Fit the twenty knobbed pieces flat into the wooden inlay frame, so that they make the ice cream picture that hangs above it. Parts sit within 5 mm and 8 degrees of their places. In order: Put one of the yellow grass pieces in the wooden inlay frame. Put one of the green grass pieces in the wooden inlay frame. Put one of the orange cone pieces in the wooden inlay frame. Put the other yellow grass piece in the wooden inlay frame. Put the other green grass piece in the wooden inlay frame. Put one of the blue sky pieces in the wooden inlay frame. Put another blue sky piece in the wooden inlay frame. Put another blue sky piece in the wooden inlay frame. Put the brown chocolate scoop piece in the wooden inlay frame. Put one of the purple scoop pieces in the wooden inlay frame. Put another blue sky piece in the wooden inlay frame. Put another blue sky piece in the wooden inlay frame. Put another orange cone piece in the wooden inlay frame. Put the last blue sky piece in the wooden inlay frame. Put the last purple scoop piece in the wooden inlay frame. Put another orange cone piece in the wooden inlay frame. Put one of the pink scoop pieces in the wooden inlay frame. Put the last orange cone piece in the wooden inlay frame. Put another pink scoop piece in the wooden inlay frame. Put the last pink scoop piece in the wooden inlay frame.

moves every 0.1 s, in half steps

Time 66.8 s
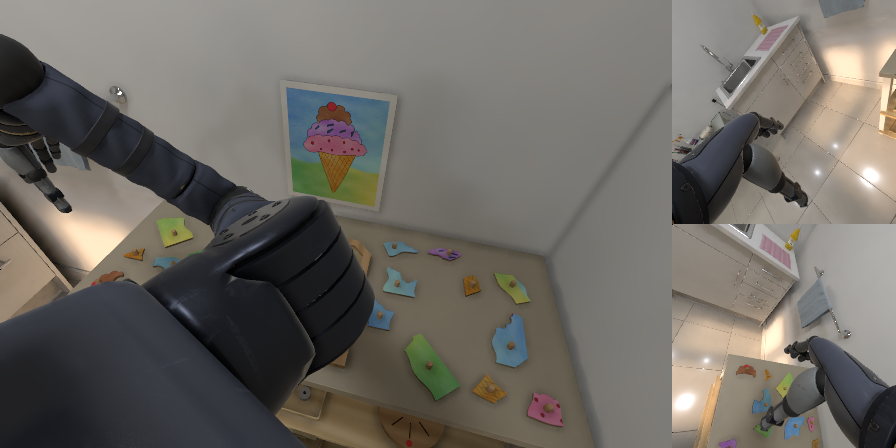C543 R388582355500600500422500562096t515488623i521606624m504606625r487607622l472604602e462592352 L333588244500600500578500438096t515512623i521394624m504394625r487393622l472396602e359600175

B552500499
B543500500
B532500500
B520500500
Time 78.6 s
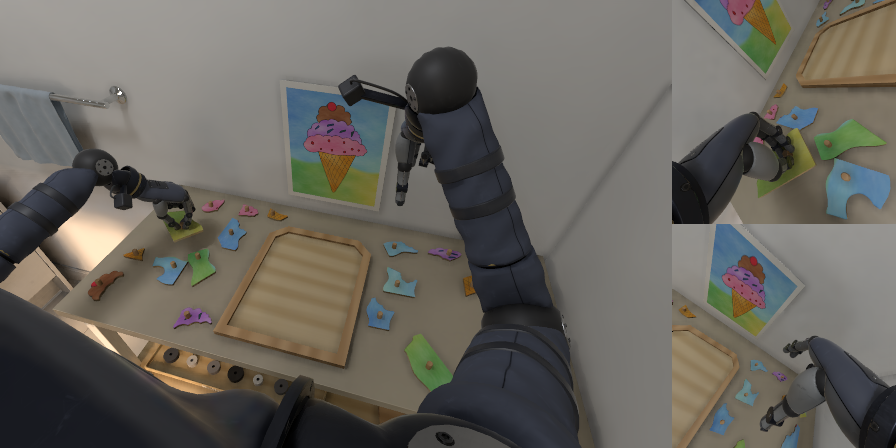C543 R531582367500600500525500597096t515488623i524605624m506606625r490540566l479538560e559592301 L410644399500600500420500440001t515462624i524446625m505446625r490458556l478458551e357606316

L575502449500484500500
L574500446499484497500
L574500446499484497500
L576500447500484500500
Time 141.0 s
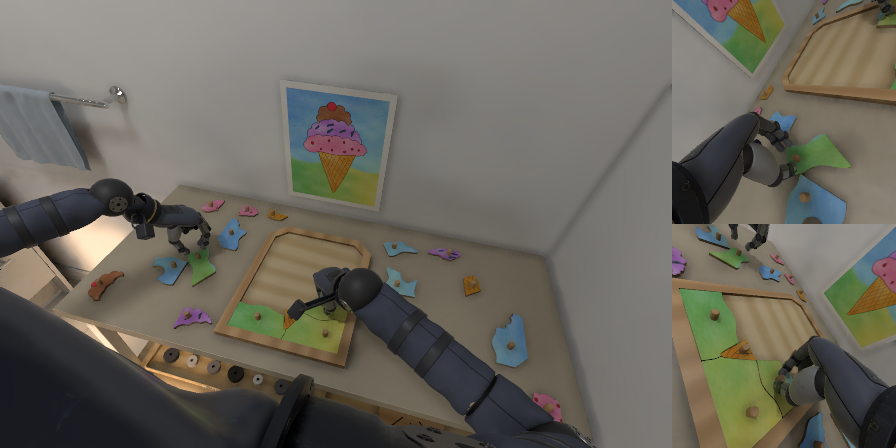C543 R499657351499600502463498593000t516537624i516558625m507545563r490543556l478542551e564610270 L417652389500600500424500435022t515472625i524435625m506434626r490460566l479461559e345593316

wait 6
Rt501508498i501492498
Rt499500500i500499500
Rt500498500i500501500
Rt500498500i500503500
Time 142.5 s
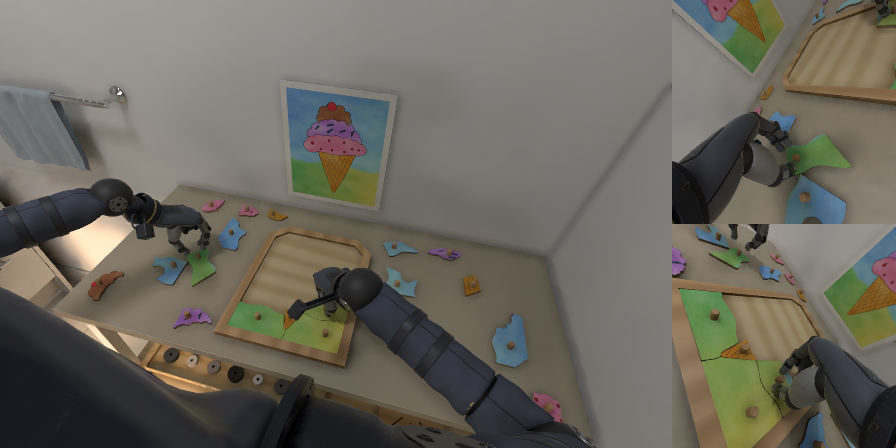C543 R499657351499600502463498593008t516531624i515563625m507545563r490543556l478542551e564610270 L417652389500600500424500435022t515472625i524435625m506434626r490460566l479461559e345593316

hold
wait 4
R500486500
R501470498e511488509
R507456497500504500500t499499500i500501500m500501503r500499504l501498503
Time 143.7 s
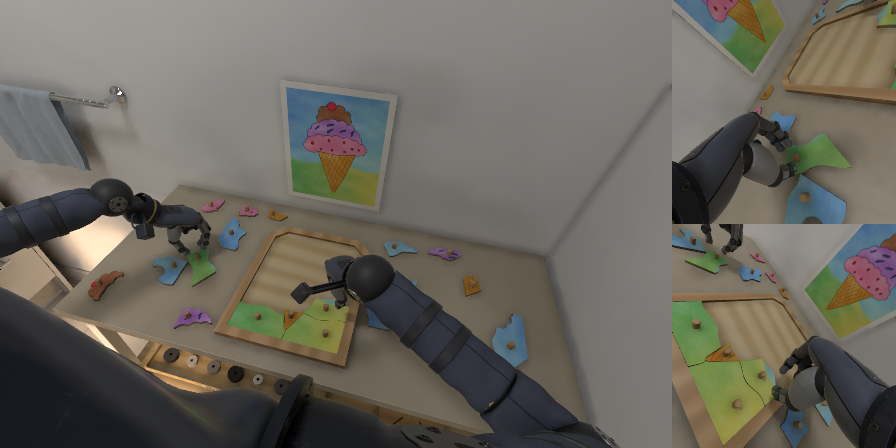C543 R505646350499600503476497597010t515529624i515565626m506544569r490541561l479540556e568607268 L417652389500600500424500435022t515472625i524435625m506434626r490460566l479461559e345593316

R557498490500536500500m500500505r500499503
R557500490498536499500r500500502l500500502
R557500487500536500500
R558500488500536500500r500501502
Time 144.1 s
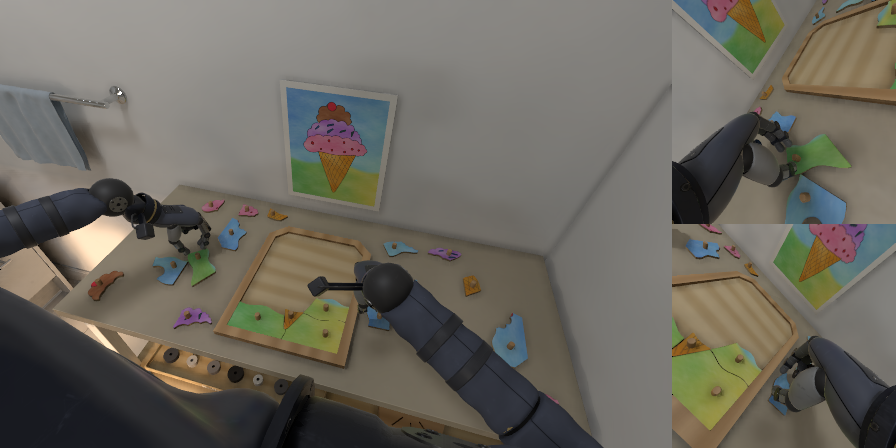C543 R518645347499600503504497600011t515529624i515565626m506544574r490540565l479539559e571606261 L417652389500600500424500435022t515472625i524435625m506434626r490460566l479461559e345593316

R558502488500534500500
R558500488500534500500e512490479
R557500487498536499500e511490483
R558500488498536499500
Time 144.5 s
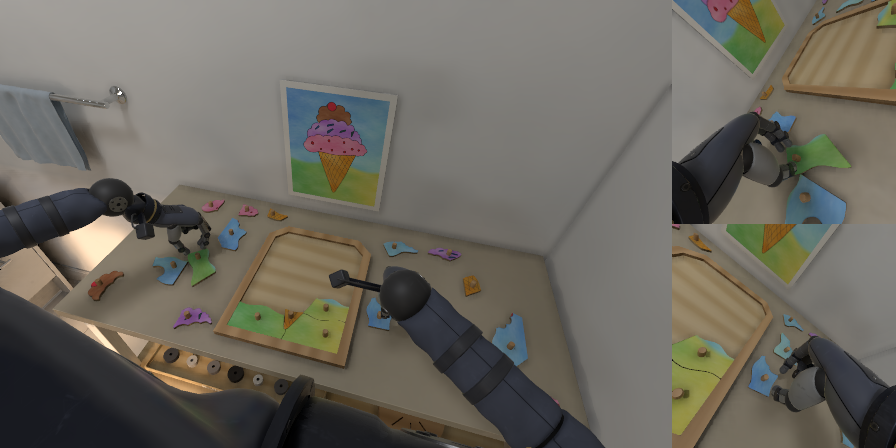C543 R531646345500600502531498595011t515529624i515565626m506544574r490540566l479539559e573605256 L417652389500600500424500435022t515472625i524435625m506434626r490460566l479461559e345593316

R555500489500534500500
R557500490500534500500
R557500490498536499500
R557500490498536499500
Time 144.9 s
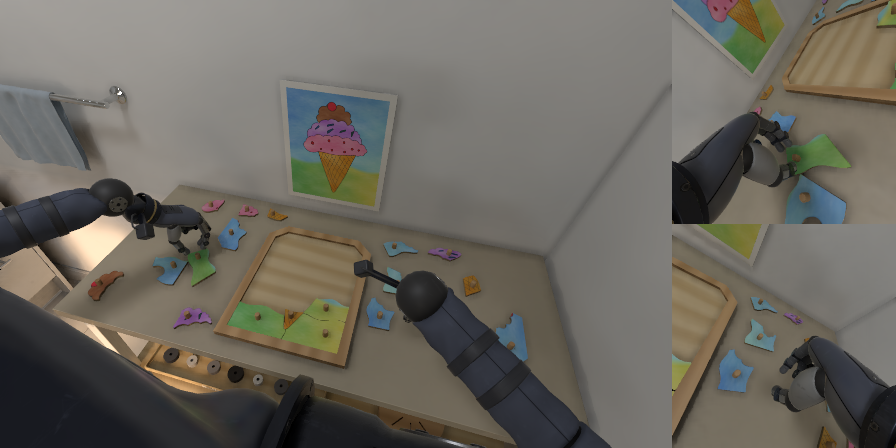C543 R544646342500600502555498584011t515529624i515565626m506544574r490540566l479539559e574604252 L417652389500600500424500435022t515472625i524435625m506434626r490460566l479461559e345593316

R555500489500536500500
R557498487500536500500
R557498487500534500500
R558500488498534499500
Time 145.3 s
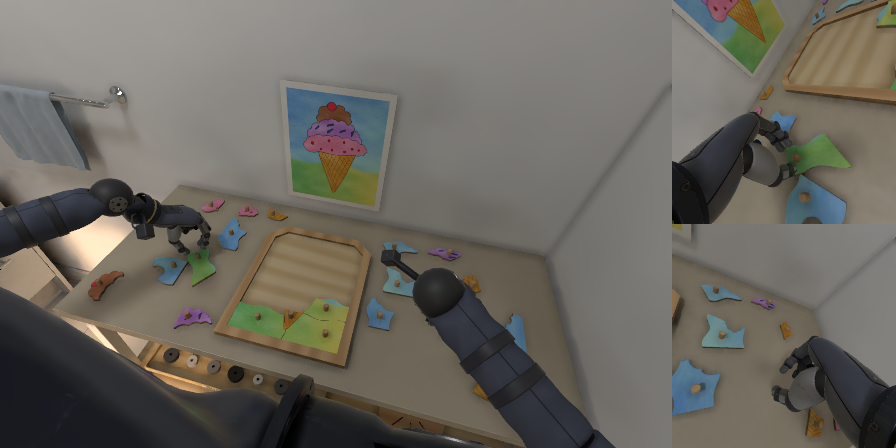C543 R556645340500600502575499566011t515529624i515565626m506544574r490540566l479539559e574604250 L417652389500600500424500435022t515472625i524435625m506434626r490460566l479461559e345593316

R558500488497536501500e504496501
R557500490499536502500e506496502
R557500490500536500500e502498501
R557500487498534499500
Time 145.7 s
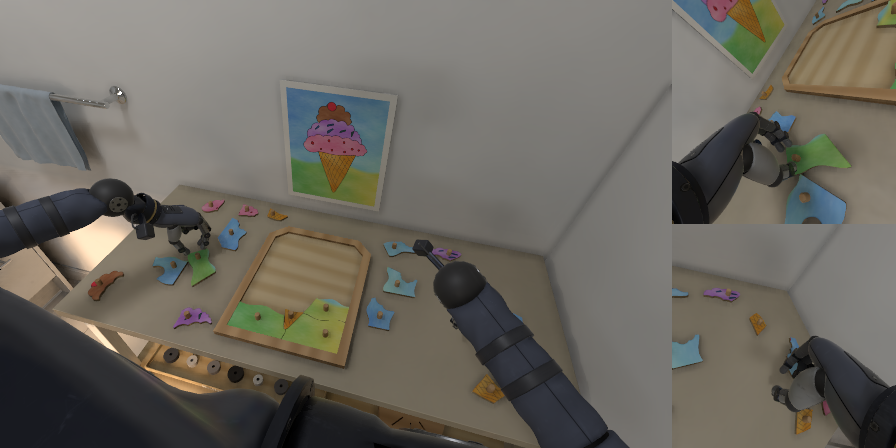C543 R569645337500600501591500542011t515529624i515565626m506544574r490540566l479539559e575603250 L417652389500600500424500435022t515472625i524435625m506434626r490460566l479461559e345593316

R557500487498534499500
R557500490498536499500
R556500492500536500500
R556500492500534500500
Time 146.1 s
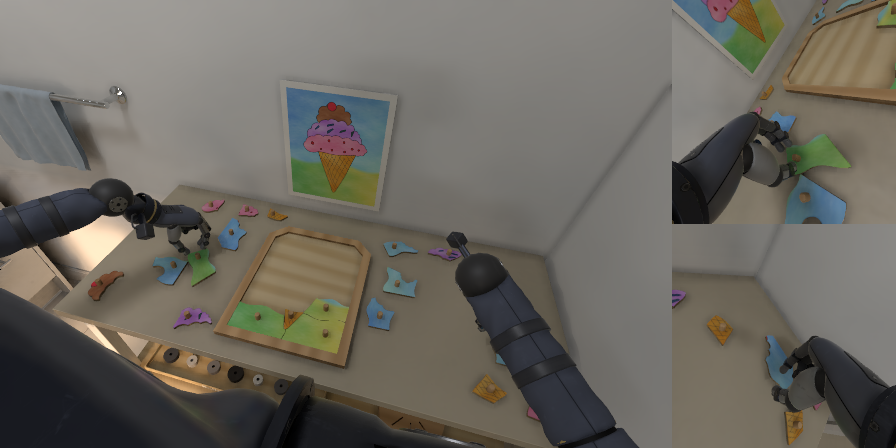C543 R582645335500600501599500517011t515529624i515565626m506544574r490540566l479539559e575603251 L417652389500600500424500435022t515472625i524435625m506434626r490460566l479461559e345593316

R555504489498534499500
R551512488498532499500
R542520492500524500500
R522526496500514500500
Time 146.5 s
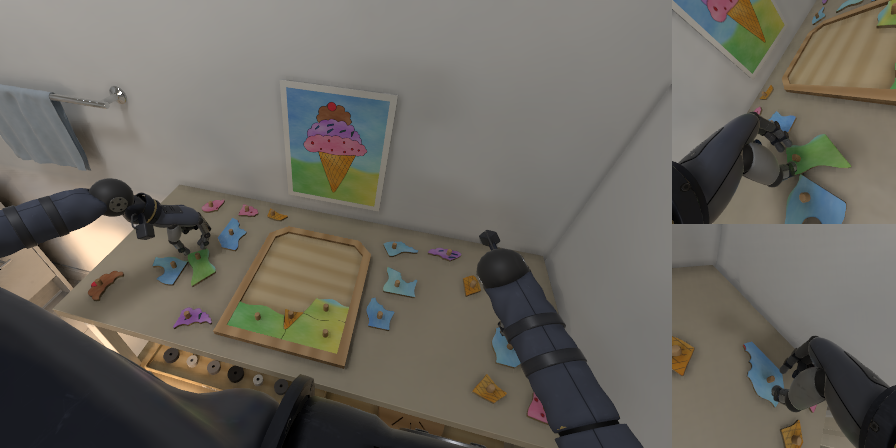C543 R593648333500600500600500494011t515529624i515565626m506544574r490540566l479539559e574604253 L417652389500600500424500435022t515472625i524435625m506434626r490460566l479461559e345593316

R507528497e499502502
R500518500
hold
hold
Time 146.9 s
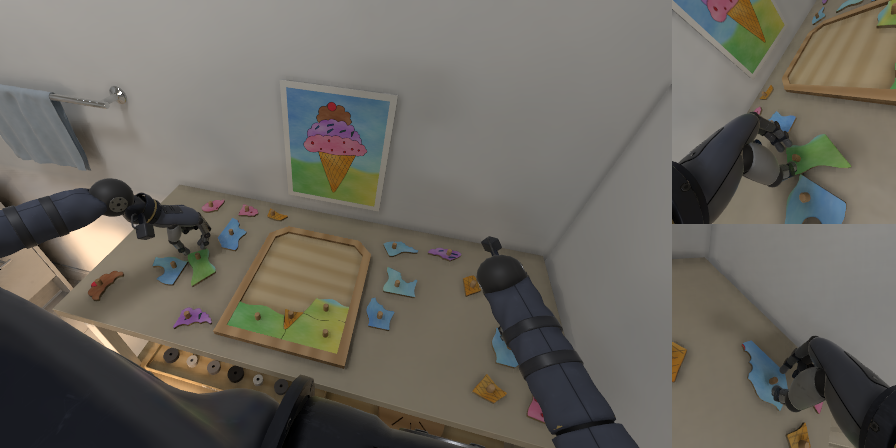C543 R594652332500600500600500492011t515529624i515565626m506544574r490540566l479539559e573605253 L417652389500600500424500435022t515472625i524435625m506434626r490460566l479461559e345593316

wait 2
Lt500501500i500498501m500501499
Lt499509502i499488503m500509493
Lt499524502i496474502m499519477
Lt500533499i493466498m500520461
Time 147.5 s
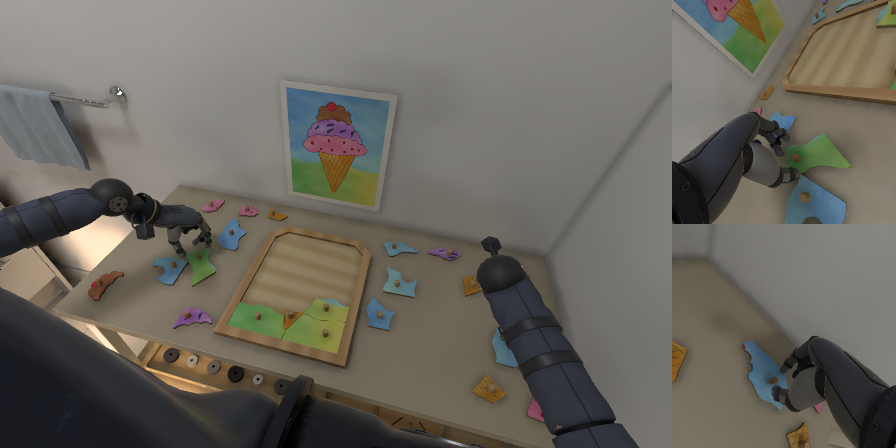C543 R594652332500600500600500492011t515529624i515565626m506544574r490540566l479539559e573605253 L417652389500600500424500435039t515487627i522416628m506450610r490460566l479461559e345593316

Lt501531497i494472496m500512463
Lm501503476
Lt500510498i497494498m501500487
Lm500500493
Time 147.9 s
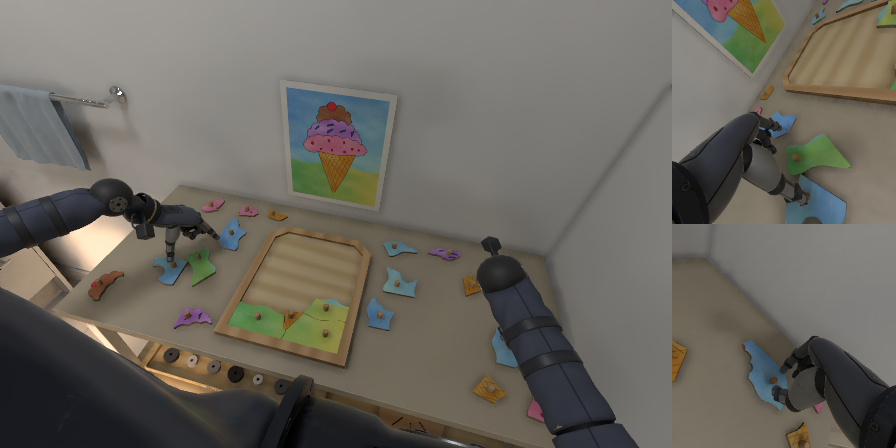C543 R594652332500600500600500492011t515529624i515565626m506544574r490540566l479539559e573605253 L417652389500600500424500435071t515511623i516394624m506456577r490460566l479461559e345593316

Lm500500496
Lt500487502i500508502
Lt500483502i500512502
Lt500485501i500511501
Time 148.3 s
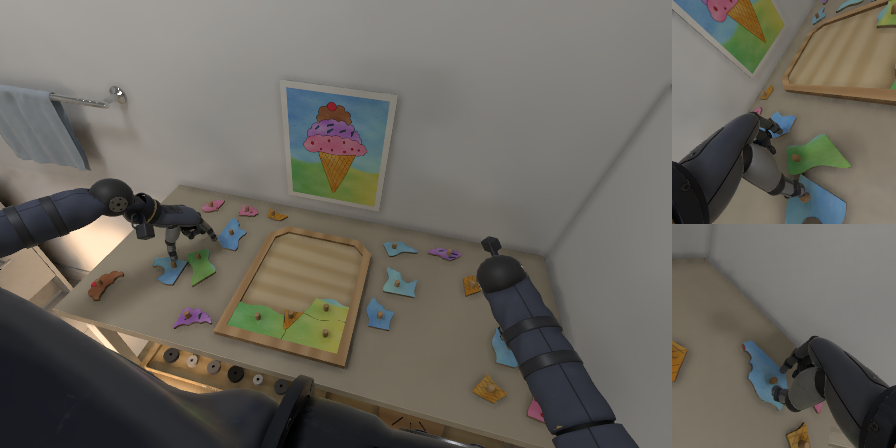C543 R594652332500600500600500492011t515529624i515565626m506544574r490540566l479539559e573605253 L417652389500600500424500435054t515499625i515404626m506456574r490460566l479461559e345593316

Lt500490500i500512500
Lt500491500i500511500
Lt500487500i500511500
Li500511500
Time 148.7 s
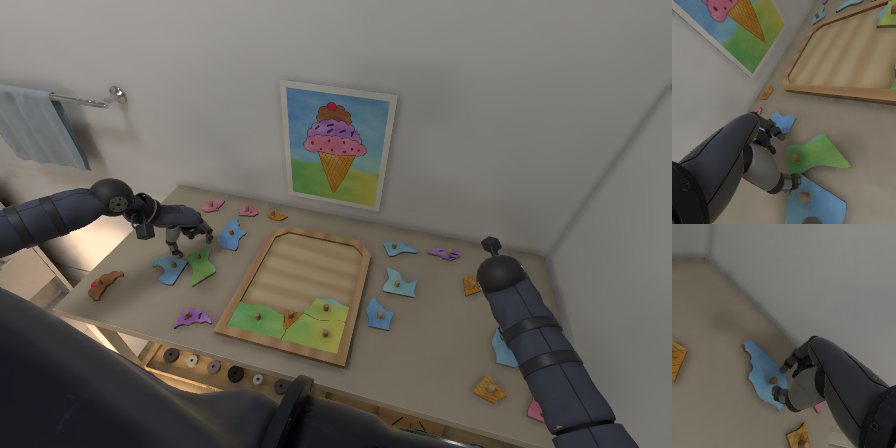C543 R594652332500600500600500492011t515529624i515565626m506544574r490540566l479539559e573605253 L417652389500600500424500435034t515486625i515417626m506456574r490460566l479461559e345593316

Lt500491500i500511500
Lt500492500i500512500
Lt500491500i500511500
Lt500497500i500506500
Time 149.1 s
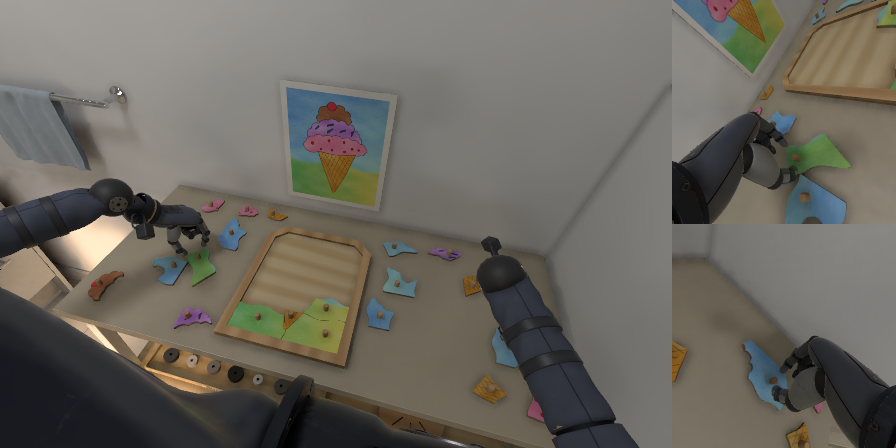C543 R594652332500600500600500492011t515529624i515565626m506544574r490540566l479539559e573605253 L417652389500600500424500435017t515476625i515431626m506457574r490460566l479461559e345593316

Lt500495500i500504500
Lt500496499i500505499r500500499
Lt500491498i500509498m500500497r500500497l500500498
Lt500499500i500501500m501500500r499500500l500500501
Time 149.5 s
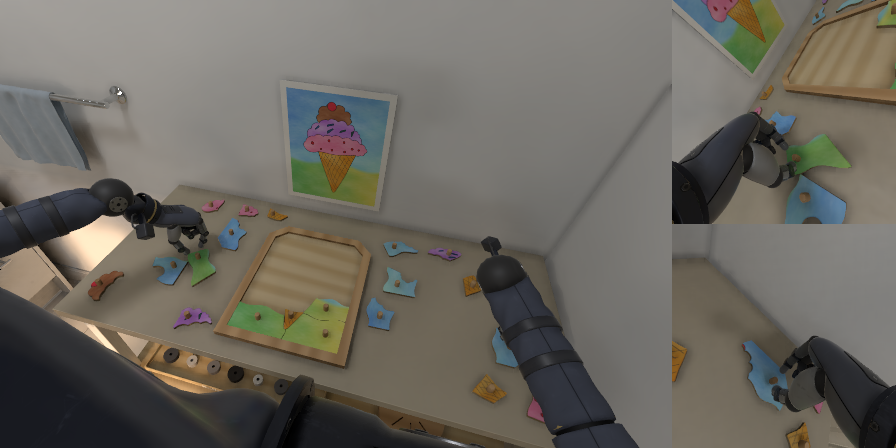C543 R594652332500600500600500492011t515529624i515565626m506544574r490540566l479539559e573605253 L417652389500600500424500435008t515470624i516438625m506457573r490460565l479461558e345593316

Lm500500501r500500501l500500501
hold
Lt500501500
Li499499500
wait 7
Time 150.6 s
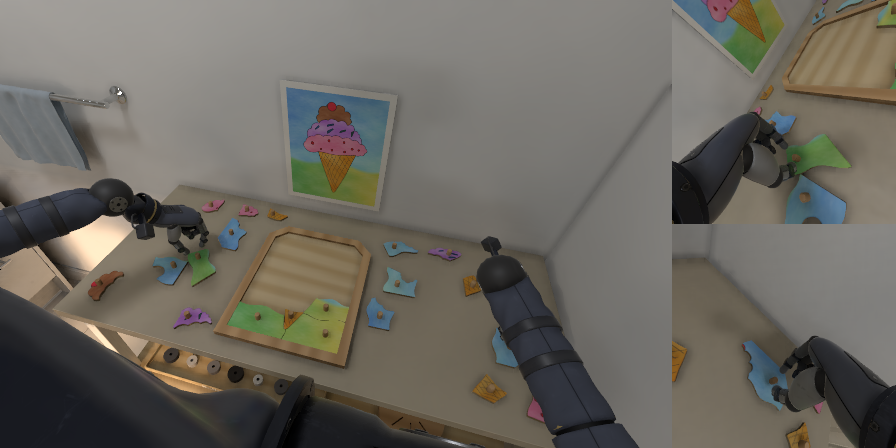C543 R594652332500600500600500492011t515529624i515565626m506544574r490540566l479539559e573605253 L417652389500600500424500435012t515472624i515434626m506457575r490460566l479461560e345593316

L500512500
L500524500
L500526500
L500522500
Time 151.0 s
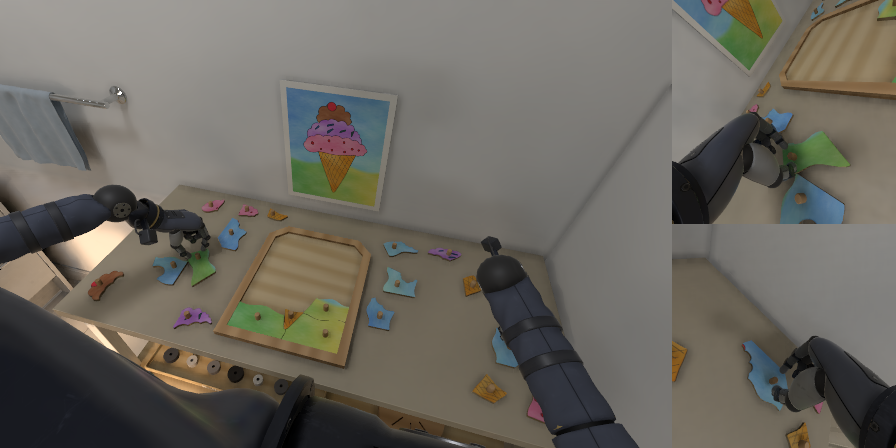C543 R594652332500600500600500492011t515529624i515565626m506544574r490540566l479539559e573605253 L417656389500600500424500435012t515472624i515434626m506457575r490460566l479461560e346595316

L499518497
L499514497
hold
hold
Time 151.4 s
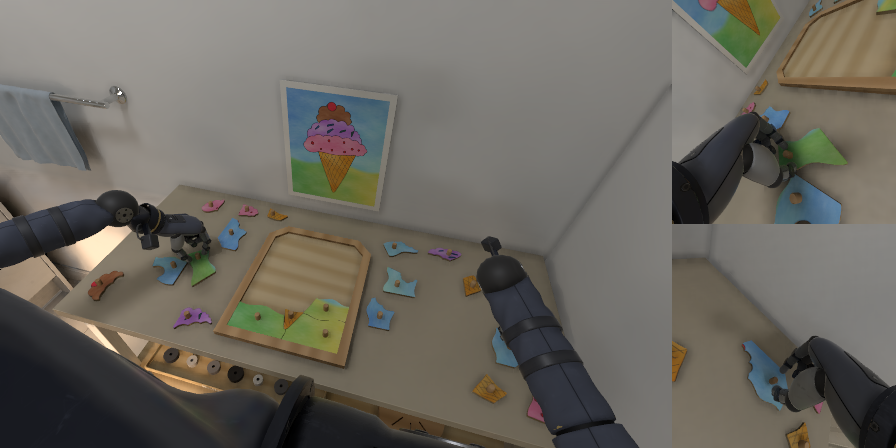C543 R594652332500600500600500492011t515529624i515565626m506544574r490540566l479539559e573605253 L417659389500600500424500435012t515472624i515434626m506457575r490460566l479461560e346596316

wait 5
Lt500495500i501506500
hold
Lt500495500i501506500
Lt500495500i500506500
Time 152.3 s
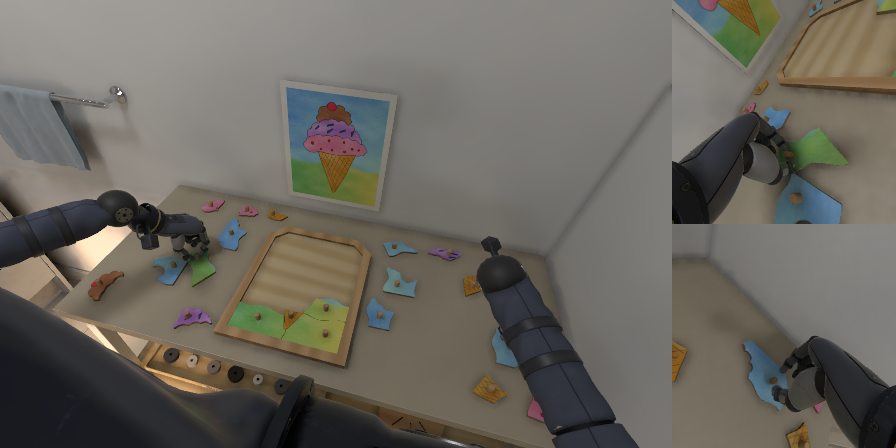C543 R594652332500600500600500492011t515529624i515565626m506544574r490540566l479539559e573605253 L417659389500600500424500435004t515467624i516440626m506457575r490460566l479461560e346596316

Lt500496500i500506500
Lt500496500i501506500
Lt500495498i501506498m500500499
Lt501486495i502514494m500500497r500500497l500500498
